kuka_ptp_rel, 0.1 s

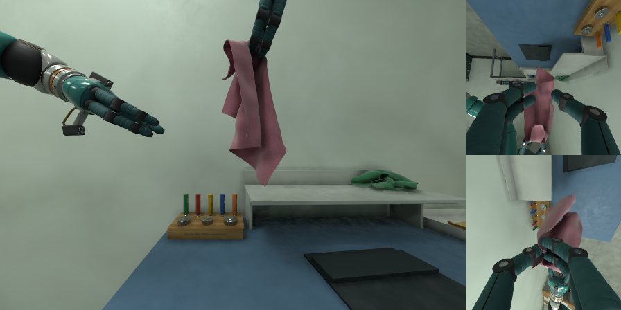R joints 125 53 -64 82 -76 92 59, 503 -48 1312, 40 27 -87, -90 -2 -42, 0, tips 0 -8 146, 12 3 147, -12 6 147. L joints 101 83 -86 94 -15 55 13, 497 157 1157, 9 -88 -46, 100 8 4, 23, tips 0 21 145, 12 -19 147, -12 -19 147. Torso joints 477. Base. Head 0 0. Camera 198 0 1103, 100 0 0, 0 -100 0

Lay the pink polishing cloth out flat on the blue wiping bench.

R: PTP_REL {A1 -0.41, A2 -0.08, A3 -0.11, A4 -0.02, A5 -0.02, A6 -0.20, A7 -0.09}
L: PTP_REL {A1 -2.28, A2 -1.36, A3 1.12, A4 -0.72, A5 3.72, A6 -1.24, A7 -2.77}
L: GRIP(24.1)
SET_torso({t1 1.2})
